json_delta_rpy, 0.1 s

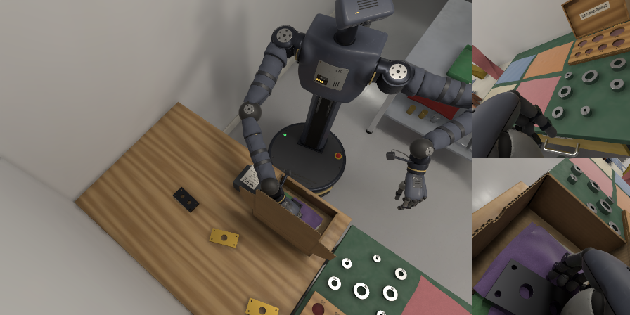R 617 66 31, 0 0 -100, 19 98 0, 69, tips 15 5 125, 21 89 125, 4 89 125, -12 88 122, -27 89 109. L 458 421 222, 19 -1 -98, -89 -41 -17, 13, tips 15 -27 124, 15 -67 126, 6 -43 74, -10 -40 66, -22 -39 59. Base. Camera 1045 97 1386, -38 -24 -89, -45 89 -5

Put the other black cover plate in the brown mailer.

{"right": {"position": {"x": 0.1, "y": 0.0, "z": 2.4}, "grip": 0.71}}
